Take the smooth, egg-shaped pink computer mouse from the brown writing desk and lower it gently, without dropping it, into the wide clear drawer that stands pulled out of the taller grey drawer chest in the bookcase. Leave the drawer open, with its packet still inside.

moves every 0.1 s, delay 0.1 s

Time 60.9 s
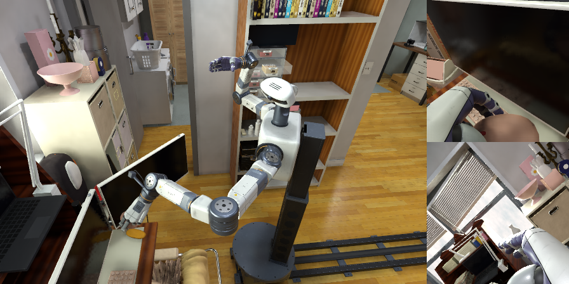C535 R513594542466508406406488533096t515488623i521606624m504606625r487607622l472604602e549667618 L415709402463590522542495591059t515490624i524418625m506415625r490458556l478458551e512662369

L507442503500510500500
L507442504500510500500e507490497
L507443506500511500500e504489499
L507442508500513500500e500487502
L507443511500514499500e499486503
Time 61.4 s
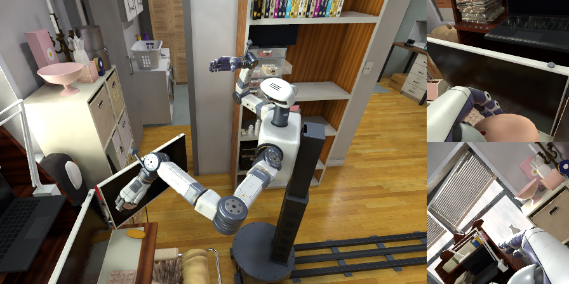C535 R513594542466508406406488533096t515488623i521606624m504606625r487607622l472604602e549667618 L418680405468590528558495581059t515490624i524418625m506415625r490458556l478458551e516658367

L507443514500516500500
L506446517499517500500
L505449519499519500500
L504453521499520500500
L504457522499520500500
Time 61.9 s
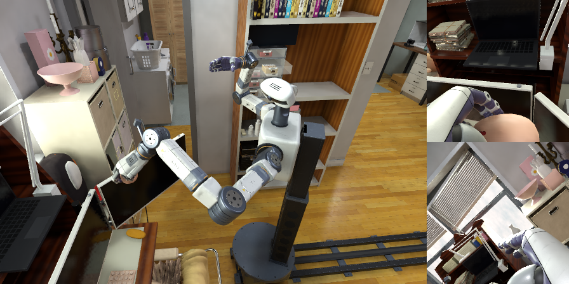C535 R513594542466508406406488533096t515488623i521606624m504606625r487607622l472604602e549667618 L422652413478591535580496560059t515490624i524418625m506415625r490458556l478458551e513650370

L503461524499520500500
L502466525499520501500e491480514
L502469526499520501500
L502470526499520501500
L502472526499520500500
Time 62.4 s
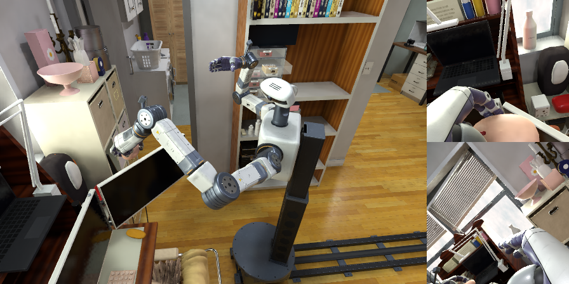C535 R513594542466508406406488533096t515488623i521606624m504606625r487607622l472604602e549667618 L424634426491592539596497529059t515490624i524418625m506415625r490458556l478458551e508640377

L502473526499520500500
L502473527499519500500
L501473527499519501500
L501473527499519501500
L502473526499520501500
